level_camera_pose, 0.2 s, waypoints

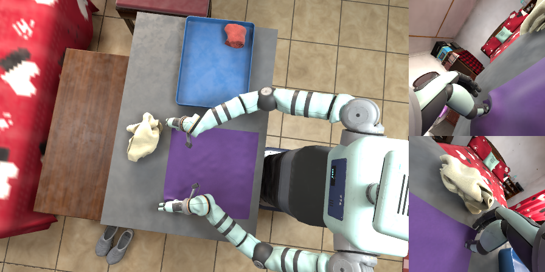R -131 1213 188, 0 100 0, -93 0 37, 28, tips 12 19 104, 17 60 105, 3 58 105. L -171 1212 -154, -46 88 -7, 87 47 14, 28, tips 13 -19 104, 18 -60 104, 4 -58 105. Base. Camera 2034, 0 99 12, 100 0 0
R467803297500600500407500537028t500500500i500500500m500500500 L457803211454588493587547514028t500500500i500500500m500500500 B500500500

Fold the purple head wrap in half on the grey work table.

R467803297500600500407500536027t500501500i500499500m500501500 L457803211454588493587547514027i500502501
